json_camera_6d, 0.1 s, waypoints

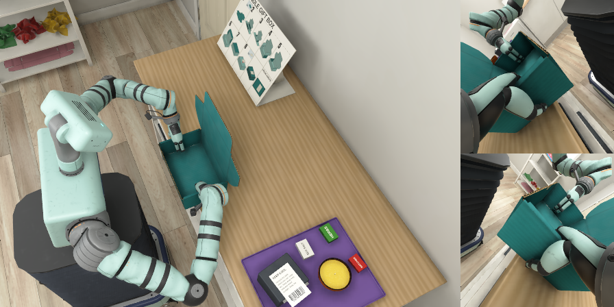R -102 163 1493, 0 54 84, -40 -78 49, 3, tips 12 23 104, 17 39 103, 3 39 104. L -207 -25 1599, -1 54 84, -46 -75 47, 7, tips 14 -30 102, 17 -48 102, 4 -52 102. Base. Camera 2202, 1 -54 -84
{"right": {"position": [-0.102, 0.163, 1.493], "rotation": [-0.918, 0.332, -0.216, -0.396, -0.775, 0.492], "gripper": 0.003, "thumb": [0.012, 0.023, 0.104], "index": [0.017, 0.039, 0.103], "middle": [0.003, 0.039, 0.104]}, "left": {"position": [-0.207, -0.025, 1.599], "rotation": [-0.886, 0.389, -0.253, -0.464, -0.750, 0.472], "gripper": 0.007, "thumb": [0.014, -0.030, 0.102], "index": [0.017, -0.048, 0.102], "middle": [0.004, -0.052, 0.102]}, "base": [0.000, 0.000, 0.000]}

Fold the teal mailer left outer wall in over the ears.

{"right": {"position": [-0.102, 0.166, 1.497], "rotation": [-0.919, 0.328, -0.218, -0.394, -0.777, 0.491], "gripper": 0.000, "thumb": [0.016, 0.057, 0.088], "index": [0.016, 0.023, 0.093], "middle": [0.004, 0.028, 0.098]}, "left": {"position": [-0.207, -0.024, 1.597], "rotation": [-0.887, 0.385, -0.256, -0.462, -0.749, 0.475], "gripper": 0.000, "thumb": [0.017, -0.059, 0.087], "index": [0.016, -0.035, 0.096], "middle": [0.004, -0.045, 0.100]}, "base": [0.000, 0.000, 0.000]}
